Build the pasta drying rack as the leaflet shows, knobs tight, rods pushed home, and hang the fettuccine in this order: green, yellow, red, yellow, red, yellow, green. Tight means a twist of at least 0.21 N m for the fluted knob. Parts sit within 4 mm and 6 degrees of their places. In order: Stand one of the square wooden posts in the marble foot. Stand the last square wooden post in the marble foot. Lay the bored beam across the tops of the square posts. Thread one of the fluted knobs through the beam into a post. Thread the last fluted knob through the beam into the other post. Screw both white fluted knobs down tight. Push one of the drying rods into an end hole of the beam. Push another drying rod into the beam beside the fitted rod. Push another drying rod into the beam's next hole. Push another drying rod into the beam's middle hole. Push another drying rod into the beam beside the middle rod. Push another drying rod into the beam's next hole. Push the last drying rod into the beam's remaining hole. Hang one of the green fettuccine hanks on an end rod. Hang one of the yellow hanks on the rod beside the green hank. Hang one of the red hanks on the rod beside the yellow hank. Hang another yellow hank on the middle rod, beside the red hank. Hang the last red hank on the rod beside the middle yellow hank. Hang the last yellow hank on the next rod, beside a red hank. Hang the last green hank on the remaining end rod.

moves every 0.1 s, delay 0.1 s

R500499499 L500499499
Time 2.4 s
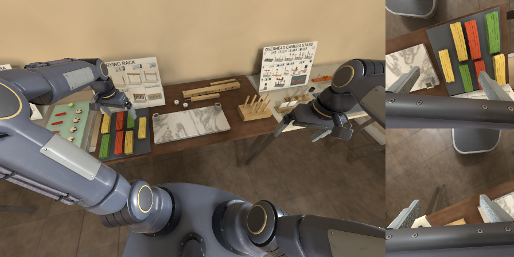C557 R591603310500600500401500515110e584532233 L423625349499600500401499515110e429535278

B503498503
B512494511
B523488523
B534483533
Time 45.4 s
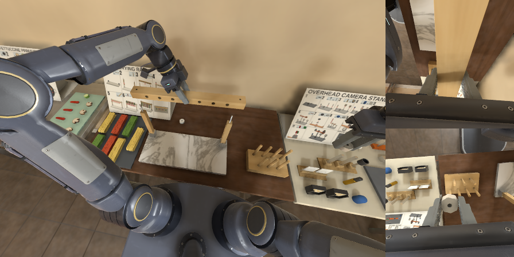C557 R613592295500600501401500514031e581533224 L498598349542590495514499599040e436535286

L496508498
hold
hold
hold
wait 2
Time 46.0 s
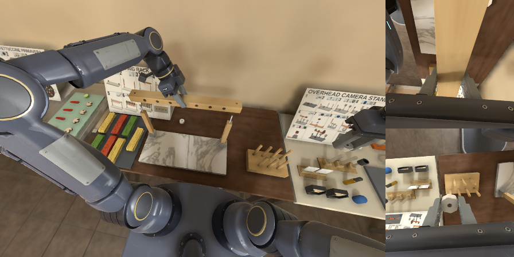C557 R614592295500600501401500514031e581533224 L497601349542591495514499599040e435535284

L500499498
hold
L500498498
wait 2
L499505499
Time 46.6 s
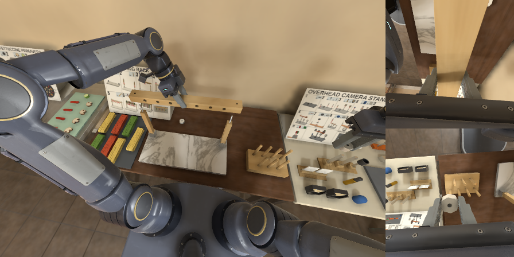C557 R614592295500600501401500514031e581533224 L497601348542591495514499599040e435535284

L498512498501501501500
L498514498
L499513498
L499511498
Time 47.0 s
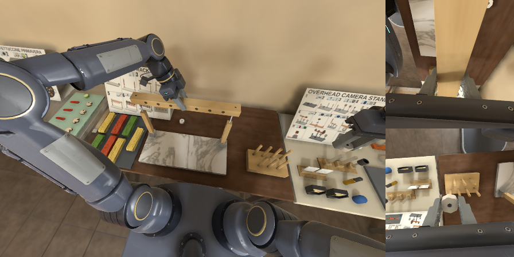C557 R614592295500600501401500514031e581533224 L497606348541591495515499599040e435535285

L498508498
L499506499
L499506499
L499506499
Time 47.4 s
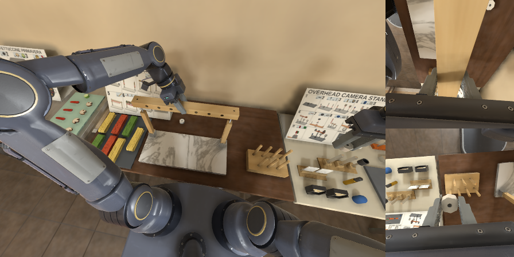C557 R614592295500600501401500514031e581533224 L497610348541591495515499599040e435535286

L499505499
L500502498
hold
hold
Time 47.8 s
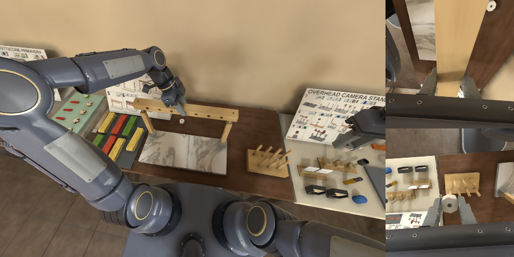C557 R614592295500600501401500514031e581533224 L497613348541591495515499599040e435535287

hold
L499505499
L499512499
L499514500
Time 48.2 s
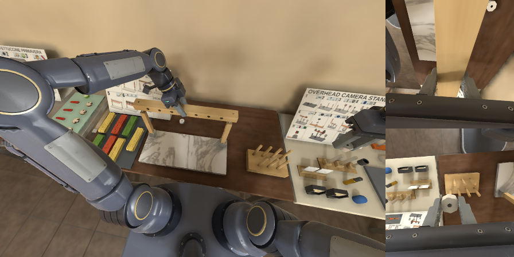C557 R614592295500600501401500514031e581533224 L497615348541591495515499599040e435535287

L499512499
L499509499
L499507498
L500504499
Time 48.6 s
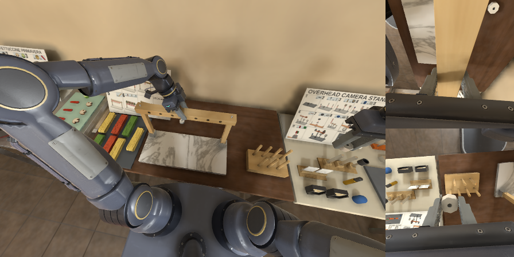C557 R614592295500600501401500514031e581533224 L497620348541591495515499599040e435536289

L500503499500500500522
hold
L499500499
hold
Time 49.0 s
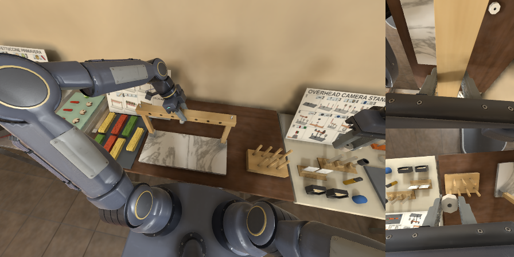C557 R614592295500600501401500514031e581533224 L497622348541591495515499599041e435537290

hold
hold
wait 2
R495493502500498500500 L496490499
R489487506500494500500 L491481500
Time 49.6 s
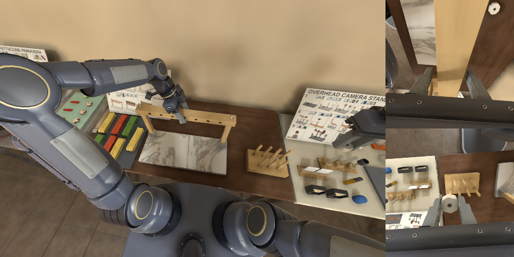C557 R614592295500600501401500514031e581533224 L497622348541591495515499599062e435537290

R477486513500488500500 L486473501
R466491520500482500500 L482471500499498501500
R460496525500477500500 L470472499497494502500
R458500527500473500500 L458477497496490504500
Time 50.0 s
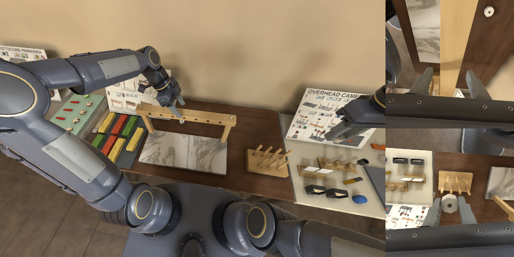C557 R604587301500600500400500497031e583533226 L491612349541591495514499599062e433535285

R460503526501472501500 L451482494495486506500
R461505524501471501500 L447485491494482507500
R462506523500469501500 L443488490493479507500
R464506522500470500500 L444490491493478508500
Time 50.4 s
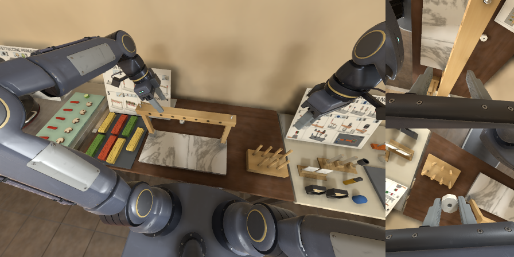C557 R587589313499600500410499456031e586532235 L471603346535594496492507599062e431533274

R465506522501471500500 L444492491493476508500
R465507522501470501500 L442493490493474509500
R464509522501470501500 L442493490494473509500
R463510523501470500500 L442493491495472509500
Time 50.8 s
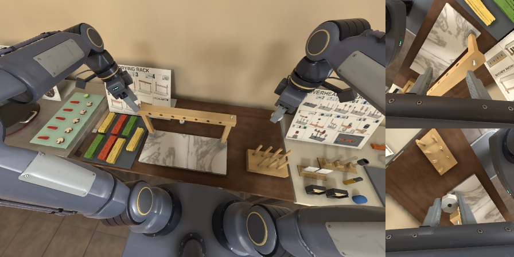C557 R571592323499600500439499421031e588532246 L446599342525597497457514589062e430533266

R460512525501471500500 L442494491495472509500
R460515525500473501500 L443494491496473509500
R463518523500476501500e497508540 L441494491497473509500
R469519519501482500500 L443494491498475508500
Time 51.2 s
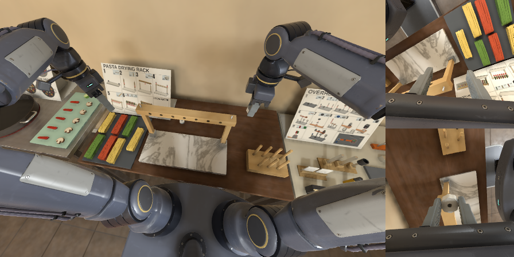C557 R554597334499600499478499402031e586534262 L421597338513599498423512562062e431532263

R481518512501488500500 L443493490499477507500
R491513505501493501500 L445492490500479506500
R498507501 L447491490500482506500
R500502499 L453492491500486505500
